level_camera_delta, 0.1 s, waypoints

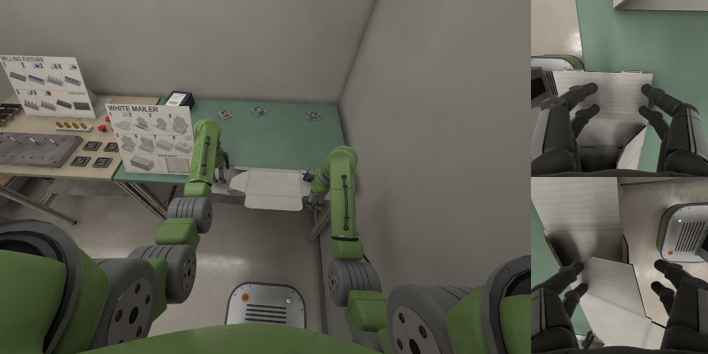R 173 676 382, -16 97 16, -9 14 -99, 99, tips 18 -58 146, 18 57 146, -18 57 147, -18 -58 146. L -200 726 511, 2 100 -1, 6 1 100, 61, tips 18 38 147, 18 -39 147, -18 -39 147, -18 38 147. Base. Head 4 56. Camera 1604, 0 83 56, 100 0 0

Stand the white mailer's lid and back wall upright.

R499501501499501500499t500501500i500500500m500500501r500500500 L501515498501500498485t500498500i500510501m500500500r500500500 B499500500 E500500
